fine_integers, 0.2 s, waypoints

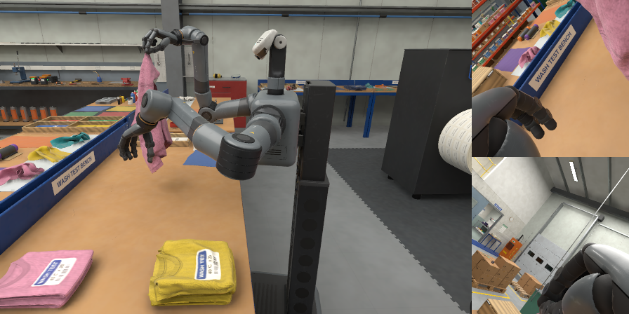R 552 -19 598, 45 54 -71, 46 55 70, 0, tips 19 48 121, 24 55 125, 6 51 122, -14 43 56. L 488 258 263, 0 0 -100, -94 34 0, 62, tips 17 -7 123, 27 -86 125, 6 -87 125, -16 -86 121. Base. Camera 29 1125 606, 14 -93 -35, -99 -15 1
55188,-1874,59786,9140,25300,10293,0,1882,4760,12061,2421,5521,12506,560,5082,12216,-1353,4258,5649,48797,25794,26272,-18078,25660,-32,6226,1678,-730,12344,2709,-8558,12492,560,-8655,12455,-1609,-8611,12128,0,0,0

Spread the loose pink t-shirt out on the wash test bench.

55129,-1720,60296,9085,25209,10495,0,2120,6981,10855,2316,3659,11675,560,4136,11629,-1343,4262,5640,48801,25762,26281,-18077,25663,-33,6256,1689,-692,12316,2713,-8498,12485,560,-8643,12452,-1635,-8596,12128,1,0,1
